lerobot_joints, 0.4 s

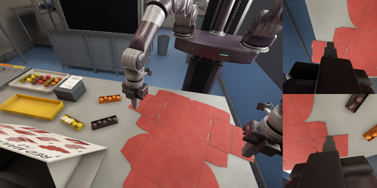R joints 3 64 2 62 0 52 -3, 598 -214 102, -1 0 -100, 0 -100 0, 0. L joints 3 62 7 59 0 52 -3, 598 215 101, 0 0 -100, -1 -100 0, 0. Torso joints 795. Base. Camera 927 -4 527, -64 -36 -68, -49 87 0
{"right_j1.pos": 2.8, "right_j2.pos": 64.4, "right_j3.pos": 2.3, "right_j4.pos": 61.5, "right_j5.pos": 0.3, "right_j6.pos": 52.0, "right_j7.pos": -3.0, "right_grip.pos": 0, "left_j1.pos": 2.8, "left_j2.pos": 62.2, "left_j3.pos": 7.1, "left_j4.pos": 58.6, "left_j5.pos": -0.1, "left_j6.pos": 52.2, "left_j7.pos": -3.2, "left_grip.pos": 0, "t1.pos": 794.7, "forward.pos": 0.0, "left.pos": 0.0, "turn_left.pos": 0.0}

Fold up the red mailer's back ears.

{"right_j1.pos": 2.8, "right_j2.pos": 64.9, "right_j3.pos": 1.8, "right_j4.pos": 61.8, "right_j5.pos": 0.3, "right_j6.pos": 51.8, "right_j7.pos": -3.0, "right_grip.pos": 0, "left_j1.pos": 2.8, "left_j2.pos": 62.3, "left_j3.pos": 7.7, "left_j4.pos": 57.8, "left_j5.pos": -0.1, "left_j6.pos": 52.3, "left_j7.pos": -3.2, "left_grip.pos": 0, "t1.pos": 766.0, "forward.pos": 0.2, "left.pos": 0.1, "turn_left.pos": 0.0}
